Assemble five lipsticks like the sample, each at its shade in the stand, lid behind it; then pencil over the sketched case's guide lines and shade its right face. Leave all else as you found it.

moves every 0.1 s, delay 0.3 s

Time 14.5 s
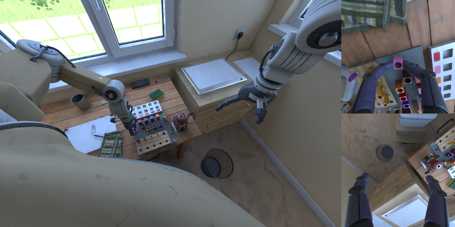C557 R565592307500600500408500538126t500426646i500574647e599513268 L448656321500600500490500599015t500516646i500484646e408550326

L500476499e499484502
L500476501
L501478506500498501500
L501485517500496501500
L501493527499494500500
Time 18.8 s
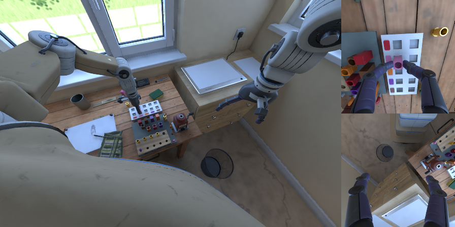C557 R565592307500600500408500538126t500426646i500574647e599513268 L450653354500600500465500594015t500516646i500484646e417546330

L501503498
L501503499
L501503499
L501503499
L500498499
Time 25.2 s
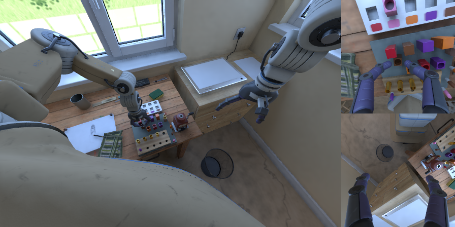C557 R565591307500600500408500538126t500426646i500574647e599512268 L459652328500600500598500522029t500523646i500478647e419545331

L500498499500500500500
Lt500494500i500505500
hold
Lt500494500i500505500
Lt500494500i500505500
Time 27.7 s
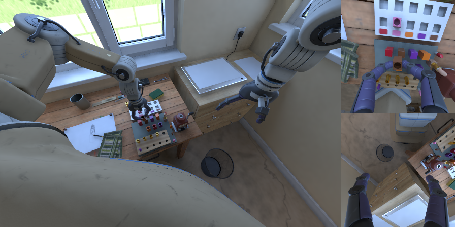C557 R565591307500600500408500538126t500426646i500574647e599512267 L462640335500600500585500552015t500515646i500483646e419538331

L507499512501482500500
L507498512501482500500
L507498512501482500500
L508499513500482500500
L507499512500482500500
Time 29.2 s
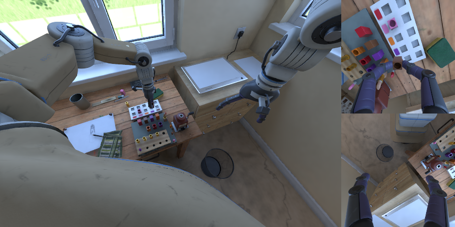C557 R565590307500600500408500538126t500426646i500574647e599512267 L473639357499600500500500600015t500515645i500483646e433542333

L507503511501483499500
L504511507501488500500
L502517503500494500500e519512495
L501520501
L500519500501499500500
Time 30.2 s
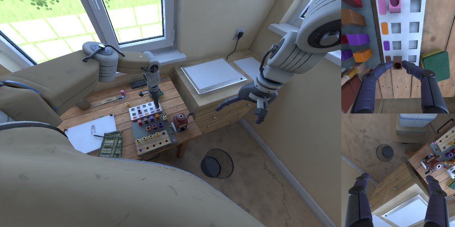C557 R565592307500600500408500538126t500426646i500574647e599513267 L477652365499600500464500593015t500515645i500483646e447553330

hold
L499498498
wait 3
L500498498500499500500
L500499497500498500500
L500500497500497500500t500488496i500520492
L500500498500497500500
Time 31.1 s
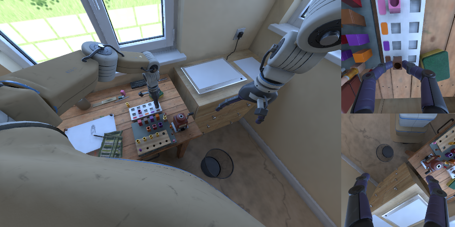C557 R565592307500600500408500538126t500426646i500574647e599513267 L477652365500600500464500593015t500515645i500483646e447553330

hold
hold
hold
hold
L501498498
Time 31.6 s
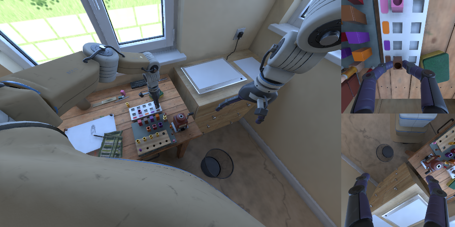C557 R565592307500600500408500538126t500426646i500574647e599513267 L478653365500600500460500592015t500516646i500484646e447554330

L501498498500501500500
hold
L500499498
L500501498
L500503497
L500503497
L500497498
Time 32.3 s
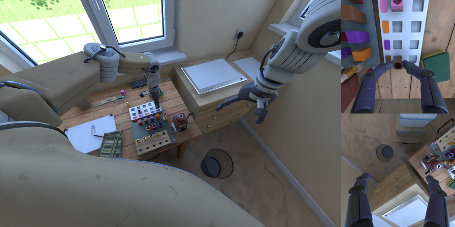C557 R565592307500600500408500538126t500426646i500574647e599513267 L478653365500600500461500592015t500516646i500484646e448554330

hold
hold
hold
L499498498
hold
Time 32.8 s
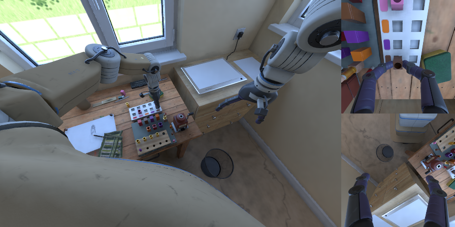C557 R565592307500600500408500538126t500426646i500574647e599513267 L478653365500600500461500592015t500516646i500484646e448554330

hold
L499497497
L498496497
hold
hold
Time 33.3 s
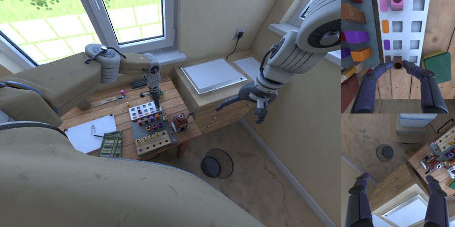C557 R565592307500600500408500538126t500426646i500574647e599513268 L478653365500600500461500592015t500516646i500484646e448554330

L500500498
L500502498
L500503498
L500503498
L499502498
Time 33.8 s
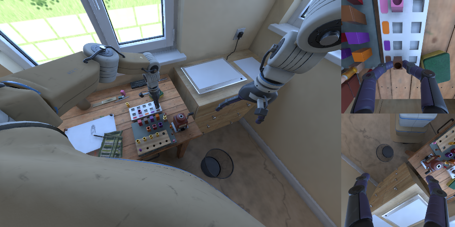C557 R565592307500600500408500538126t500426646i500574647e599513267 L478653365500600500461500592015t500516646i500484646e447554330

L499502498
L499502498
L499502498
L500498498
hold
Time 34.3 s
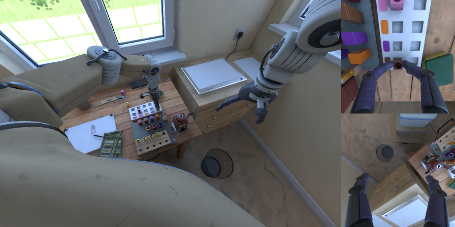C557 R565592307500600500408500538126t500426646i500574647e599513267 L478656365500600500461500592015t500516646i500484646e449556329

L499498498
hold
hold
hold
Lt500491496i500513495
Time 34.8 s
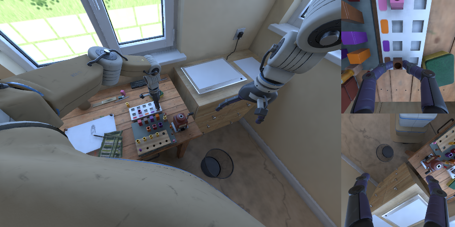C557 R565592307500600500408500538126t500426646i500574647e599513268 L478656365500600500461500592015t500516646i500484646e449556329

Lt500497499i500504499
Lt500501500i500499500
Lt500503500i500497500
Lt500507500i500495500
Lt500507500i500494500
Lt500504500i500497500
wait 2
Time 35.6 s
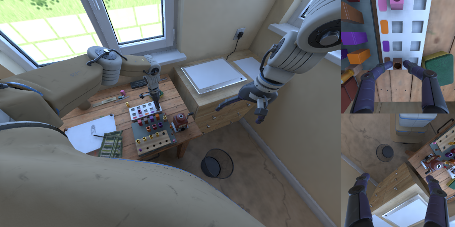C557 R565592307500600500408500538126t500426646i500574647e599513268 L478656365500600500461500592025t500521646i500479646e449556329

hold
L499490497
L499481498
L499477497
L500478494
L502482486
L505487478
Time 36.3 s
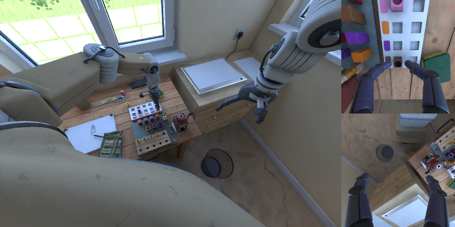C557 R565592307500600500408500538126t500426646i500574647e599513267 L478653365500600500461500592030t500523646i500477646e446554330

L506492472500501500500
L506496469
L506498468
L507499470
L507499470499501500500
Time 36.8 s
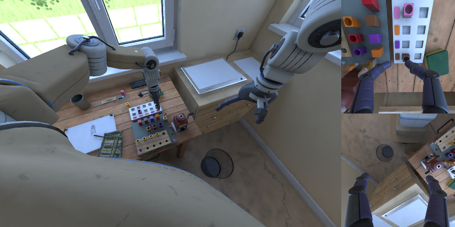C557 R565592307500600500408500538126t500426646i500574647e599513267 L479645357500600501462499592030t500523646i500477646e439549332

L508499469
L508500469
L507501469
L505506476500501500500
L503512482
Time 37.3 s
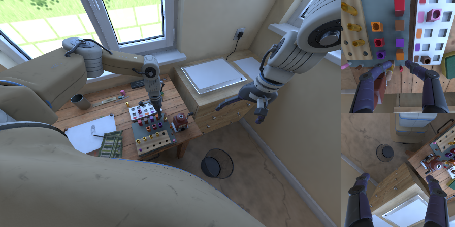C557 R565592307500600500408500538126t500426646i500574647e599513268 L482644343500600501463499593030t500523646i500477646e436551332

L501509491
hold
hold
hold
hold
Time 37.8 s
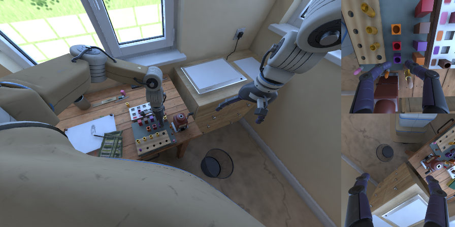C557 R565592307500600500408500538126t500426646i500574647e599513268 L485649331500600501463499593030t500523646i500477646e438555331

hold
L500499499
hold
L500499499
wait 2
L501503499
L501508498
L500510498
L500510499
L500510499
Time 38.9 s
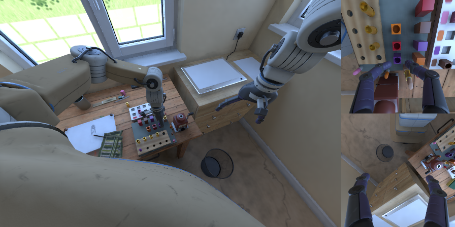C557 R565592307500600500408500538126t500426646i500574647e599513268 L485650331500600500463500593030t500523646i500477646e438555331

L500509498
L499505498
hold
hold
Lt500494499i500504500
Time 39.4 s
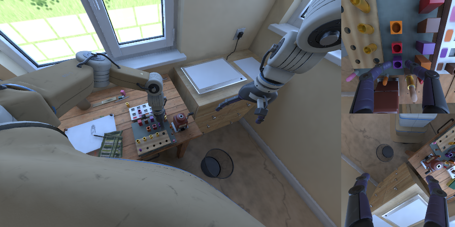C557 R565592307500600500408500538126t500426646i500574647e599513268 L485655331500600500464500593030t500523646i500477646e439559330

hold
Lt500494500i500504500
Lt500496500i500504500
L500499499t500496500i500504500
Lt500499500i500501500
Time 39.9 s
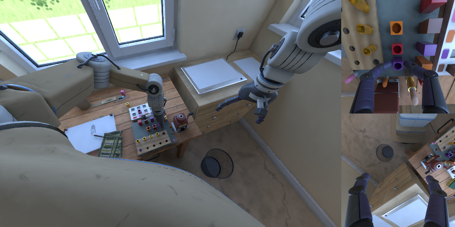C557 R565592307500600500408500538126t500426646i500574647e599513268 L485656330500600500464500593023t500519646i500479646e439559329

Lt500495498i500507497
Lt500490496i500514495
Lt500487494i500519492
hold
Lt500488495
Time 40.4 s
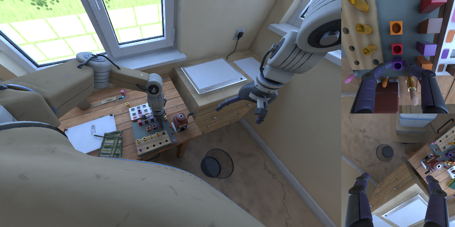C557 R565592307500600500408500538126t500426646i500574647e599513268 L485656330500600500463500593018t500517646i500481647e439559329

hold
hold
L500489499
L500480499e500486504
L500476499
L501476498499500500500
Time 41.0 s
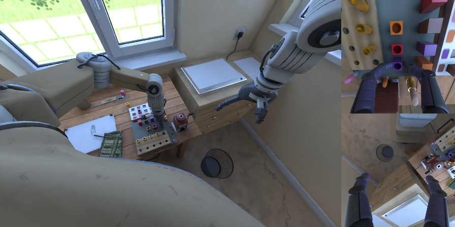C557 R565592307500600500408500538126t500426646i500574647e599513268 L485656330500600500464500593016t500515645i500483646e439560329

L501477499e500484504
L499478501e501480505
L494484510
L489489520
L485494526
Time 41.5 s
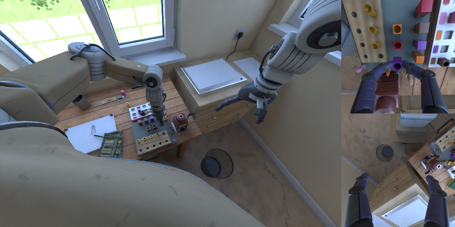C557 R565592307500600500408500538126t500426646i500574647e599513268 L486645330500600500464500593015t500515645i500483646e438552332

L483497528
L483498527
L484498528
L485499528
L484500528
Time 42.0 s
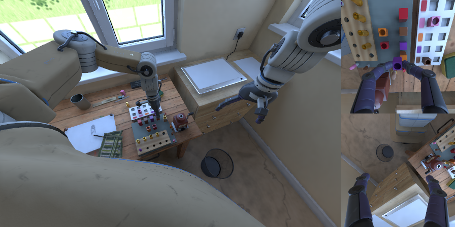C557 R565591307500600500408500538126t500426646i500574647e599512268 L481640340500600499464500593015t500515645i500483646e433546333

L485502527
L486504525
L491510516
L496516507501501500500
L500519501
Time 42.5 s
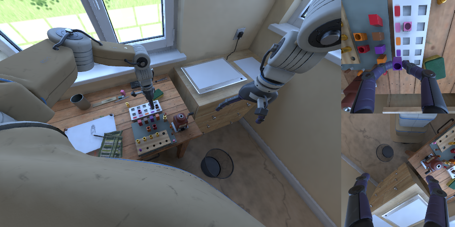C557 R565591307500600500408500538126t500426646i500574647e599512267 L471641357500600499464501593015t500515645i500483646e431545333

L500518499
L500511498
hold
hold
hold
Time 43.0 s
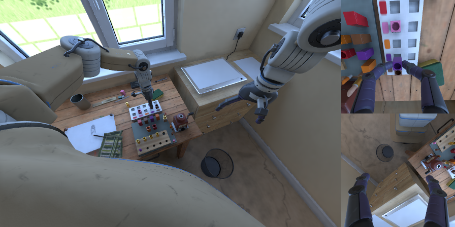C557 R565591307500600500408500538126t500426646i500574647e599512267 L469649362500600499464501593015t500515645i500483646e435550332

hold
hold
L501498497
hold
hold
hold
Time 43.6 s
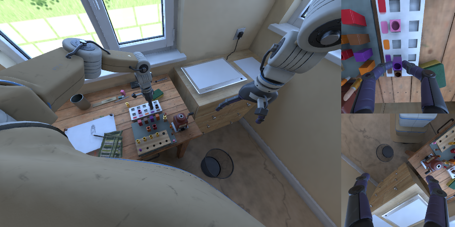C557 R565591307500600500408500538126t500426646i500574647e599512267 L469651362500600500464500593015t500515645i500483646e435551332

hold
L500499498500499500500
L500501498
L500502498
L500503498
L499503498
L499503498
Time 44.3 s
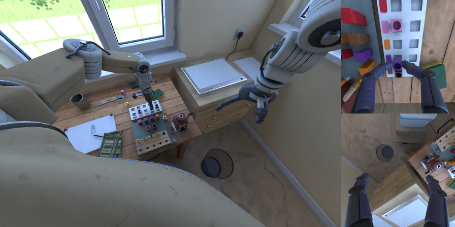C557 R565591307500600500408500538126t500426646i500574647e599512267 L469652362500600500464500593015t500515645i500483646e435552332

L499503498
L500503498
L500503498
L500503498
L500503498
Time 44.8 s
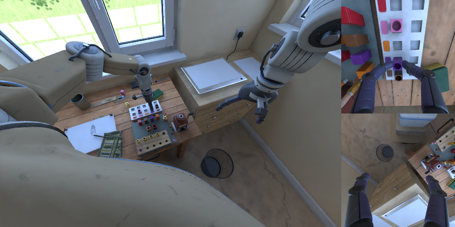C557 R565591307500600500408500538126t500426646i500574647e599512267 L468655362500600500464500593015t500515645i500483646e435553331

L501502498
L500498498
hold
hold
hold
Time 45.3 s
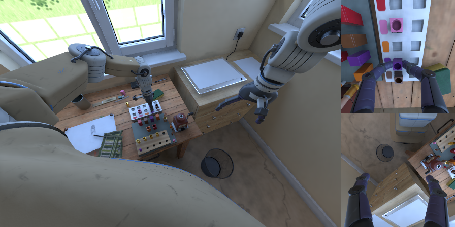C557 R565591307500600500408500538126t500426646i500574647e599512268 L469656362500600500464500593015t500515645i500483646e436554331

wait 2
L501498499t500494498i500510497
Lt500501500i500501500
Lt500502500i500498500
Lt500504500i500496500
hold
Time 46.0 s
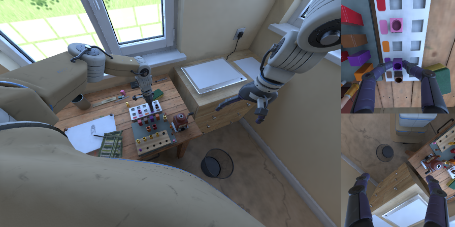C557 R565591307500600500408500538126t500426646i500574647e599512268 L469656362500600500464500593016t500515645i500483646e436554331

hold
Lt500503500
Lt500503500
Li500499500
hold
hold
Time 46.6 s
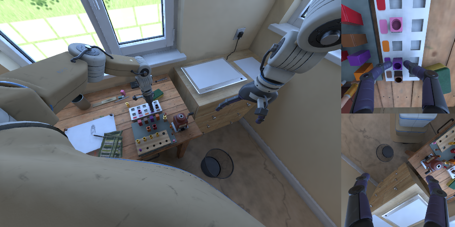C557 R565591307500600500408500538126t500426646i500574647e599512267 L469656362500600500464500593026t500521646i500479646e436554331

hold
L500489498
L500481498
L500478497
L501479495
L503481488
L505485480
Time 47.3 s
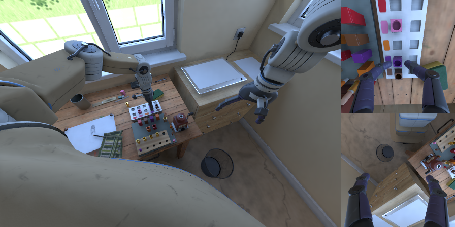C557 R565591307500600500408500538126t500426646i500574647e599512267 L469653362500600500464500593028t500522646i500478646e434552331

L507491472
L507496468
L507498468500501500500
L507499468
L508498468
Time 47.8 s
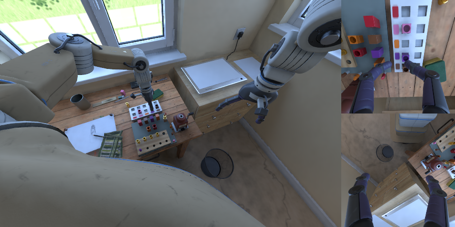C557 R565591307500600500408500538126t500426646i500574647e599512267 L471644354500600500464500593028t500522646i500478646e429548332

L508498468
L507499469499501500500
L507501470
L506507475
L505511482
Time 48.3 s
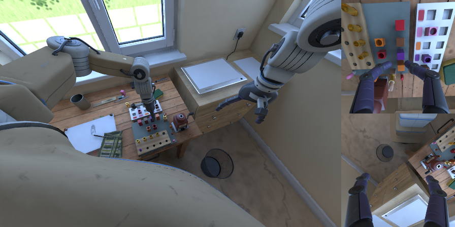C557 R565591307500600500408500538126t500426646i500574647e599512268 L474644339500600501464499593028t500522646i500478646e427549332

L502508491
hold
L500499498
hold
L500499499
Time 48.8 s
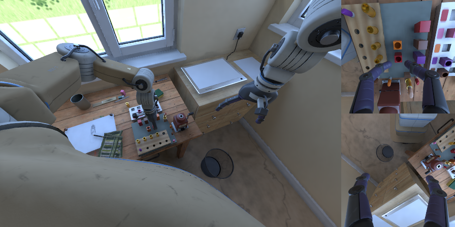C557 R565591307500600500408500538126t500426646i500574647e599512268 L477648327500600500465500594028t500522646i500478646e430554331

L501504499
L501508499
L500510499e506504500
L500510499
L500510499500499500500
L500510499
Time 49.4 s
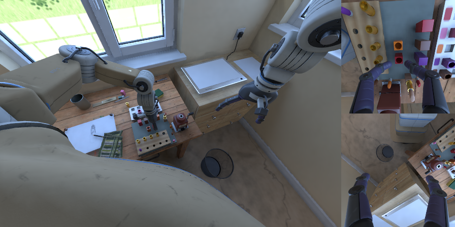C557 R565591307500600500408500538126t500426646i500574647e599512268 L477650326500600500465500594028t500522646i500478646e430555331

L500506499
hold
hold
Lt500496500i500504500
hold
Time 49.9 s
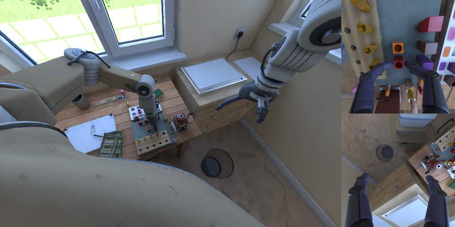C557 R565591307500600500408500538126t500426646i500574647e599512268 L477655327500600499464501593028t500522646i500478646e432557330

Lt500496500
Lt500496500i500504500
Lt500496500i500504500
Lt500501500
Lt500497499i500506498
Lt500491496i500512495
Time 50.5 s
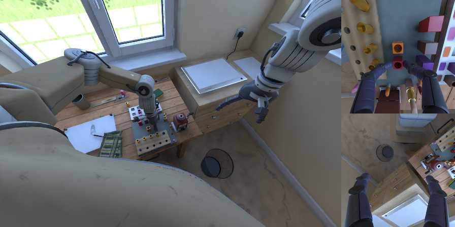C557 R565591307500600500408500538126t500426646i500574647e599512268 L477655327500600500464500593020t500518646i500482646e432557330

Lt500486494i500517492
Lt500487495i500516493
Lt500487495i500517493
hold
hold
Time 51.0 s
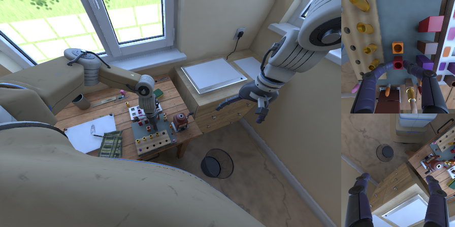C557 R565591307500600500408500538126t500426646i500574647e599512268 L477655327500600500464500593016t500516645i500484646e432557330

L500489498
L500480499
L500477499
L500476499
L500477499
L498478500e500482503
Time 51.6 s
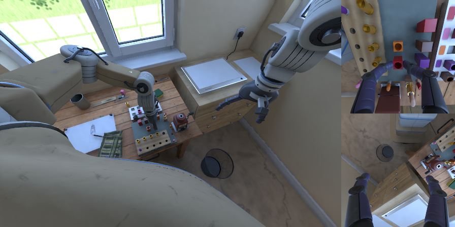C557 R565591307500600500408500538126t500426646i500574647e599512268 L477652327500600500465500593015t500516645i500484646e431555331

L489484506e493480502
L479490513
L473496517
L472499517
L473500516500499501500
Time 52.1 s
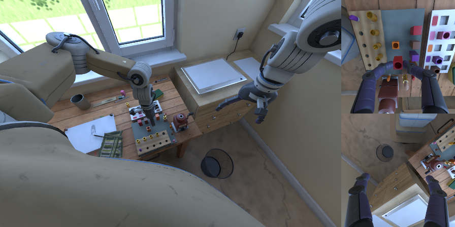C557 R565592307500600500408500538126t500426646i500574647e599513268 L474641329500600500464500593015t500516645i500484646e428547332

L474500516
L474499517
L474499517501500500500
L474498517
L473498517501499500500
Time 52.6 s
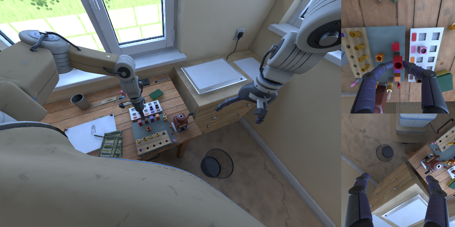C557 R565592307500600500408500538126t500426646i500574647e599513268 L459642339500600499464501593015t500516645i500484646e416545330

L474499516
L476502514
L483509509
L491515504
L497518501
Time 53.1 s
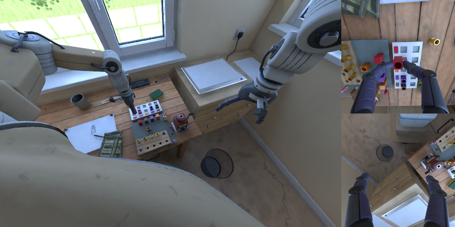C557 R565592307500600500408500538126t500426646i500574647e599513268 L445642349500600500463500593015t500516645i500484646e406544326

L500517499
L501510498
hold
hold
hold
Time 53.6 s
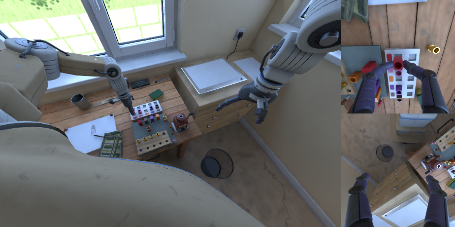C557 R565592307500600500408500538126t500426646i500574647e599513268 L441651351500600500463500593015t500516645i500484646e406548325

L500499499
L500500499
L501501499
L501502499
L500503498
L500504498
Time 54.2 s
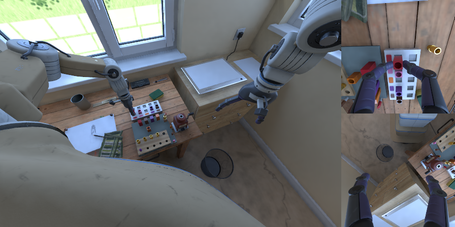C557 R565592307500600500408500538126t500426646i500574647e599513268 L441652351500600500463500593015t500516645i500484646e406548325

L500504498
L500503498
L500502499
L501503499
L501503498
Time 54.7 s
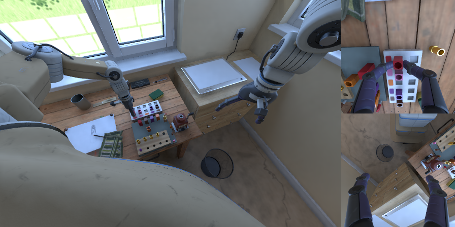C557 R565592307500600500408500538126t500426646i500574647e599513268 L441654351500600500463500593015t500516645i500484646e407550325

L501503499
L500502499
L500498498
hold
hold
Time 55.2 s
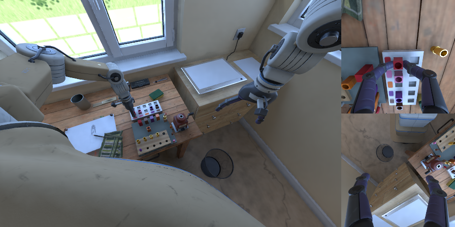C557 R565592307500600500408500538126t500426646i500574647e599513268 L441656351500600500463500593015t500516645i500484645e408551326

hold
hold
hold
Lt500490497i500512496
Lt500497499i500504499
